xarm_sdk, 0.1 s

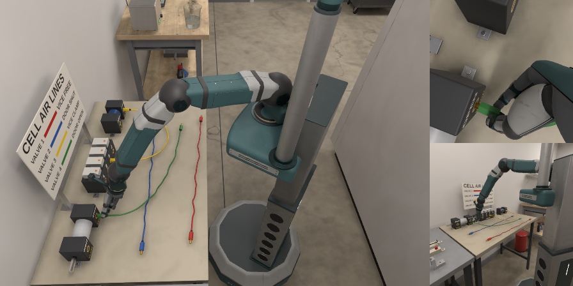R 468 526 51, 2 77 -64, 30 -62 -73, 3, tips 15 34 124, 16 59 125, 7 45 63. Base. Camera -170 784 1107, 33 -57 -75, -86 -52 1
arm.set_servo_cartesian([468.3, 525.5, 51.4, -131.4, -14.1, 10.5])
arm.set_gripper_position(26)
arm.move_thumb(15.2, 34.1, 123.6)
arm.move_index(15.7, 59.2, 125.5)
arm.move_middle(6.5, 44.8, 62.6)
base.move(0.0, 0.0, 0.0)

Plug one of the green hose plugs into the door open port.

arm.set_servo_cartesian([476.0, 532.7, 52.9, -131.3, -14.4, 10.4])
arm.set_gripper_position(0)
arm.move_thumb(21.8, 69.6, 105.1)
arm.move_index(23.6, 22.7, 104.0)
arm.move_middle(6.5, 44.8, 63.0)
